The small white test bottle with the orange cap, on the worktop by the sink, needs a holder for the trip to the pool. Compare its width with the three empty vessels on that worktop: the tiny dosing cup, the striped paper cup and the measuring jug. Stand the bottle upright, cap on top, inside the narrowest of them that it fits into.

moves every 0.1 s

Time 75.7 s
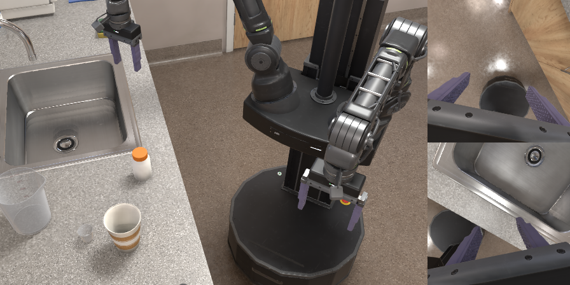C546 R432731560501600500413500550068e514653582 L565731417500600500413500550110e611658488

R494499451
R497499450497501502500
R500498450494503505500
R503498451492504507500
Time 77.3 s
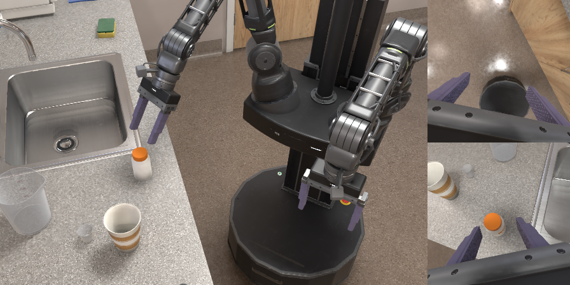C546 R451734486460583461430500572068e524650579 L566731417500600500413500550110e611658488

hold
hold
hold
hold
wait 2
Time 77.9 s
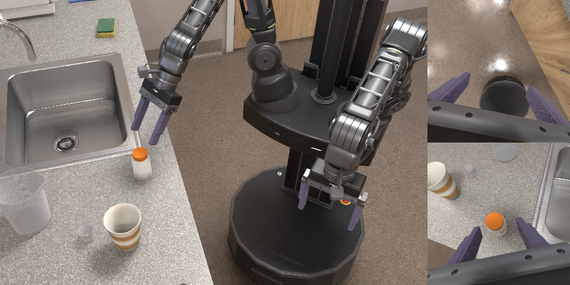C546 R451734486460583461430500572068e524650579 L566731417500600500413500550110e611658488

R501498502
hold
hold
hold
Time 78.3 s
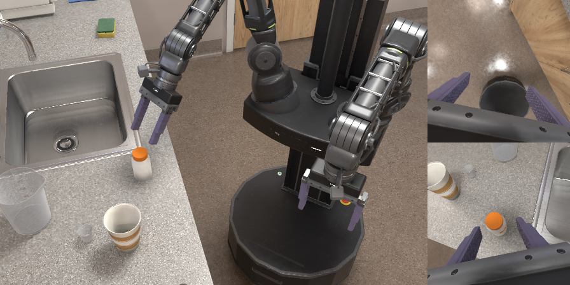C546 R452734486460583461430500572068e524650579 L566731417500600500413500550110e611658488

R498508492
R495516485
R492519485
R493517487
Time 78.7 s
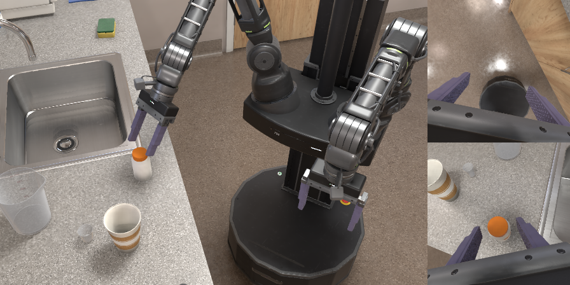C546 R449741480460583461430500572068e513653578 L565731416500600500413500550110e611658488

R495512491
R498507496500500500460
R500503499500500500460
R500501499500500500460
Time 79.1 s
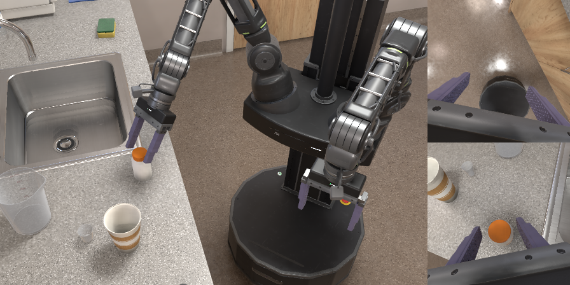C546 R447744478460583461430500572067e506656577 L566731417500600500413500550110e611658488

hold
R500500501500500500460
R501499501499500501460
R501499501499500501460
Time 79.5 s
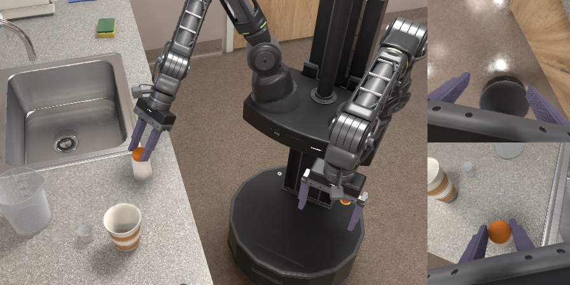C546 R447744478460583461430500572042e506657577 L566731417500600500413500550110e611658488

R501499501500500500490
R501499501500500500490
R501499501500500500490
hold
hold
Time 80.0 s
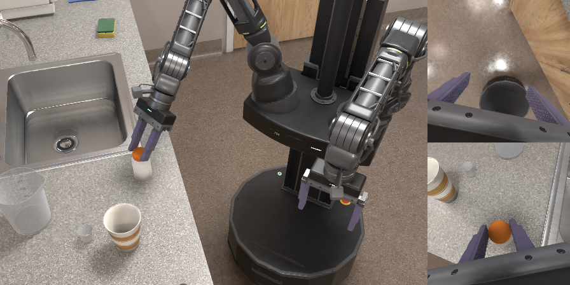C546 R447744478460583461430500572042e506656577 L566731417500600500413500550110e611658488

hold
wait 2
R501484499
R502468496
R501458491
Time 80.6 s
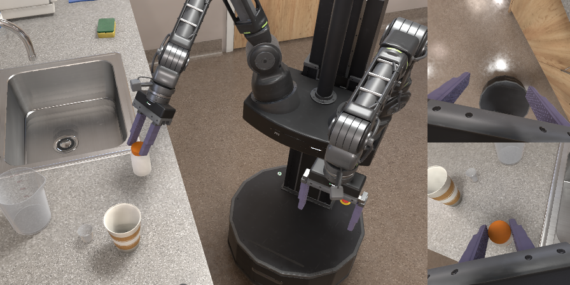C546 R448735477460583461430500572042e509655577 L566731417500600500413500550110e611658488

R500455487
R499461482
R499470480
R499484487
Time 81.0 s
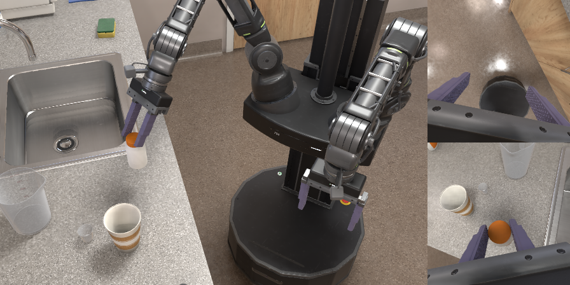C546 R447720469460583461430500572042e504657575 L565731417500600500413500550110e611658488

R500494496
hold
hold
hold
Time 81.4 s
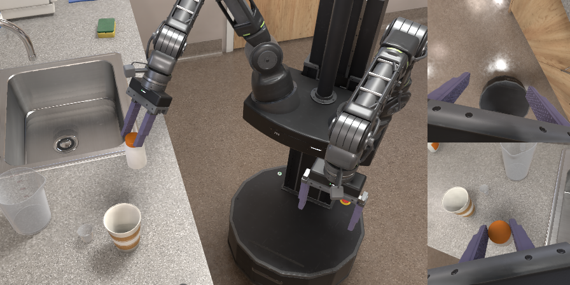C546 R447720468460583461430500572042e503658574 L566731417500600500413500550110e611658488

R500491492
R500483481500499500500e478513487
R499481469500496500500e470520478 L501500500
R498483460500494500500
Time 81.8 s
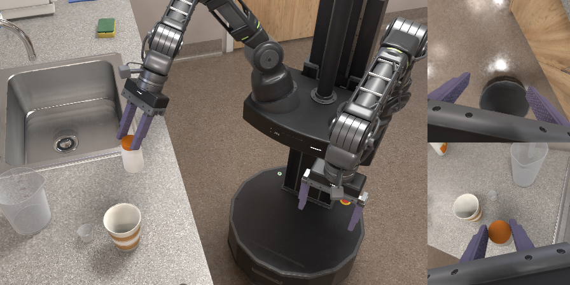C546 R446714458462583460427500569042e495663569 L566731417500600500413500550110e611658488

R499489454499493501500
R499495452499492501500
R498499452499492501500
R497501453499493501500
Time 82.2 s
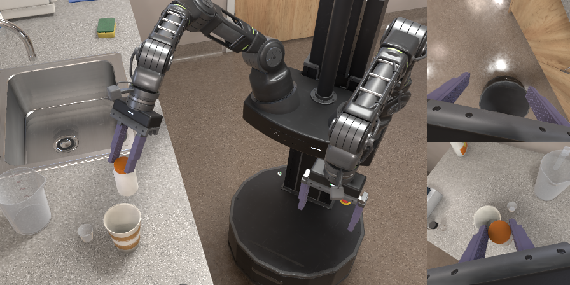C546 R445712437467584456420500560042e488674549 L566731416500600500413500550110e611658488

R498501457499493501500 L501499501
R498500462499494501500
R498500473
R499498484499499501500
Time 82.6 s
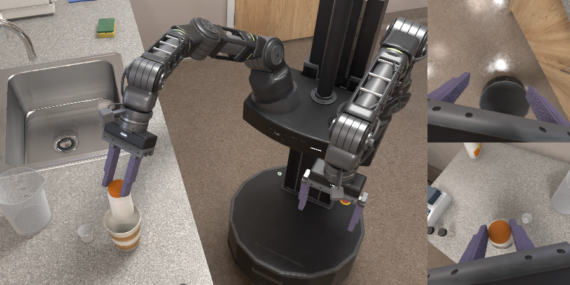C546 R444714422470584454416500555042e491683530 L566731416500600500413500550110e611658488

R499497494
hold
hold
hold
hold
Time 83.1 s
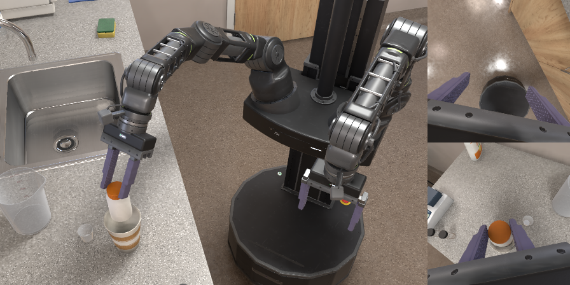C546 R443713421470583453416500554042e492685528 L566731416500600500413500550110e611658488

R501508499
R500520498
R500533499
R500542501
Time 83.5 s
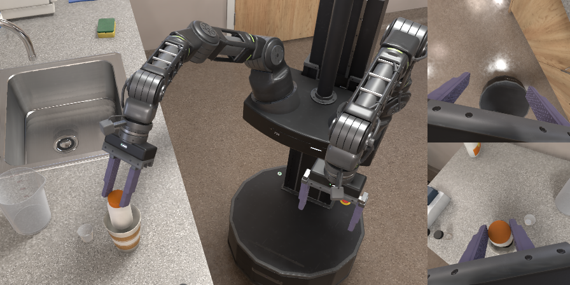C546 R443722420469583453416500554042e489686530 L566731416500600500413500550110e611658488

R502543501
R503537500
R502528500
R501520501
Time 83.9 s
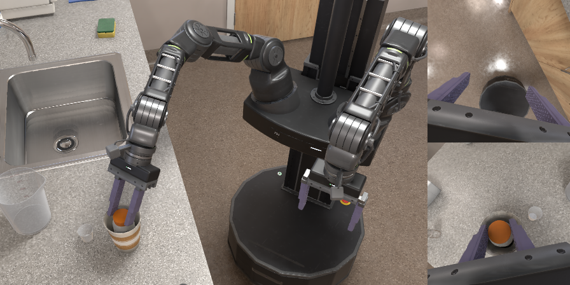C546 R444739420470583453416500554042e485688534 L566731416500600500413500550110e611658488

R500513501
R500507501
R501502501
hold
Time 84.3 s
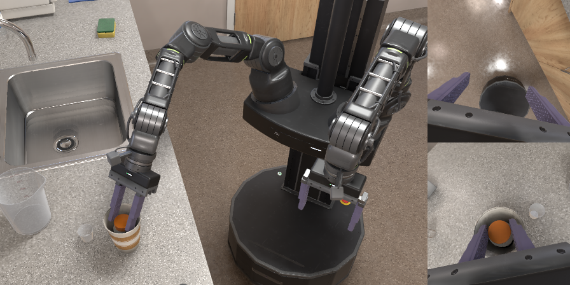C546 R443743420470583453416500554042e484689534 L566731416500600500413500550110e611658488

hold
hold
R501499501500500500514
R501499501500500500505
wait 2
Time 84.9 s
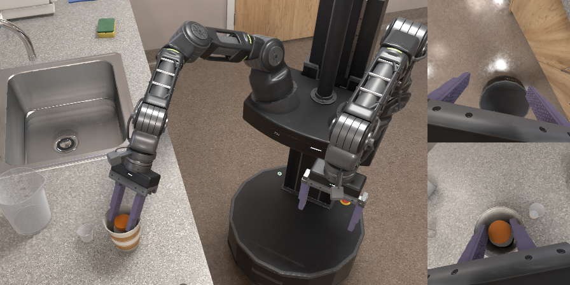C546 R443743420470583453416500554048e484689534 L566731416500600500413500550110e611658488

hold
hold
R501497501
R503491505
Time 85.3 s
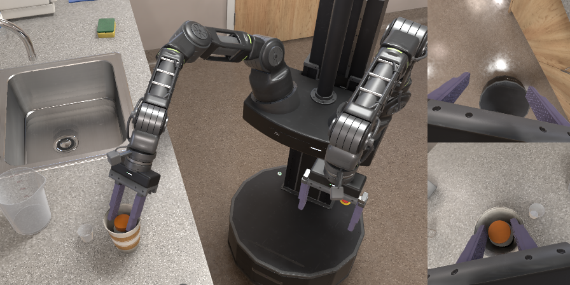C546 R444742420470583453416500554047e484688534 L566731416500600500413500550110e611658488

R506482509
R510469515
R513458520500500500513
R515455523
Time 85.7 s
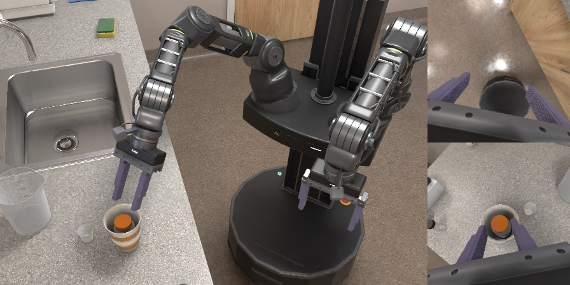C546 R448728427470583453416500554047e486681540 L566731417500600500413500550110e611658488

R515457522500500500540e506482518
R511466516500500500540
R506478510500500499540
R504489505501500499540
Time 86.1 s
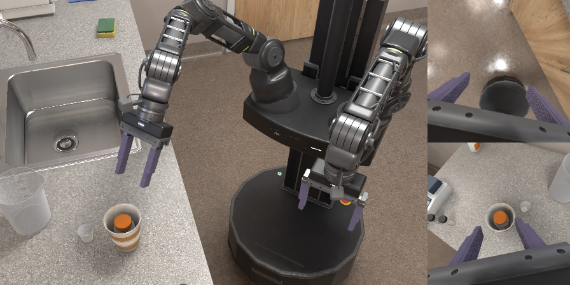C546 R452715433470583453416500554067e489674547 L566731416500600500413500550110e611658488

R502495502501500500540
R501499501500500500538
hold
hold
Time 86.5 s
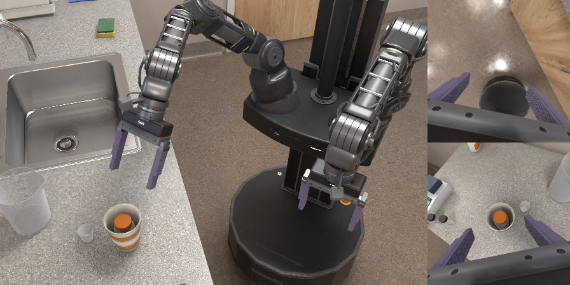C546 R452715433470583453416500554103e489674547 L566731416500600500413500550110e611658488

hold
hold
hold
hold
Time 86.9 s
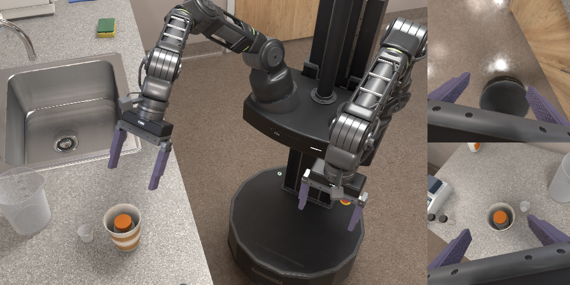C546 R452715433470583453416500554110e489674547 L566731416500600500413500550110e611658488

hold
hold
hold
hold
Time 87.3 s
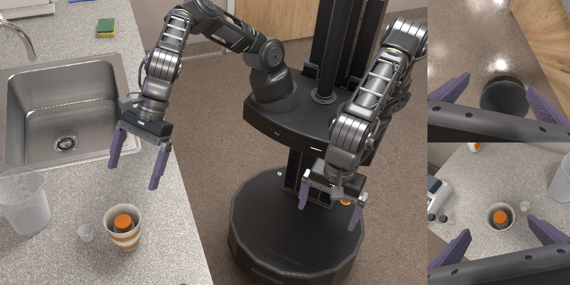C546 R452715433470583453416500554110e489674547 L566731416500600500413500550110e611658488

done
